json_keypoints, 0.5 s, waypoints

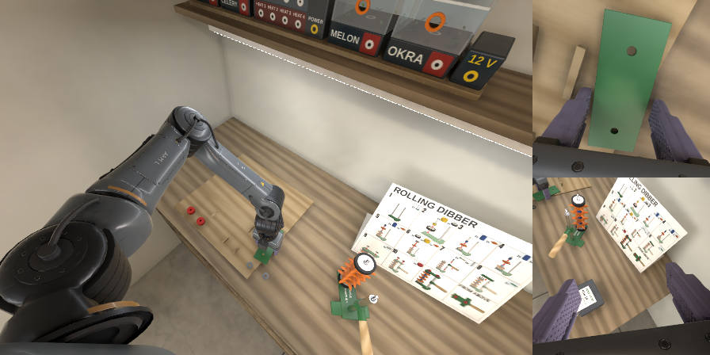R 542 -398 553, 30 66 -69, 94 -10 32, 94. L 366 317 21, 0 0 -100, 49 -87 0, 65. Base. Camera 200 63 839, 32 52 -79, 85 -53 0
{"right": {"points": [506.2, -477.3, 635.6, 488.6, -392.4, 535.0, 596.1, -403.6, 571.2]}, "left": {"points": [365.2, 317.4, 141.0, 386.3, 280.3, 21.1, 344.9, 354.3, 20.9]}, "base": [0.0, 0.0, 0.000]}

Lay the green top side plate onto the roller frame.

{"right": {"points": [506.0, -477.2, 635.6, 488.4, -392.3, 535.0, 595.9, -403.5, 571.2]}, "left": {"points": [364.2, 318.1, 140.9, 379.9, 291.1, 21.1, 349.7, 344.9, 20.8]}, "base": [0.0, -0.1, 0.000]}
